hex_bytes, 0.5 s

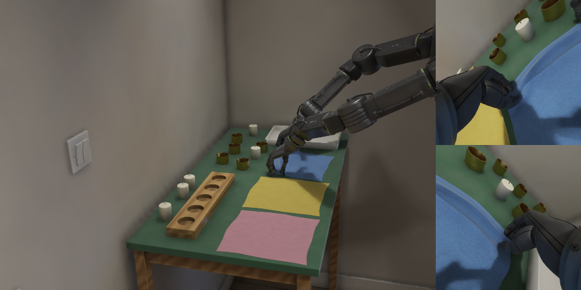R 249 736 1878, 0 100 0, -95 0 32, 15, tips 13 30 105, 18 58 105, 4 56 105, -11 46 102, -24 46 92. L 195 736 1684, 0 100 0, 95 1 -33, 12, tips 13 -30 104, 18 -54 105, 3 -55 105, -10 -50 102, -23 -52 92. Base. Camera 749, -2 35 94, 100 5 0

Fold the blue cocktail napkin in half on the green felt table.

7F67FE816800800800FFF8218E577F7F37767D280779F7E47FF7E780180F7FB801802800800800800800D7D800800800800800800800800800800800800800800800800800800
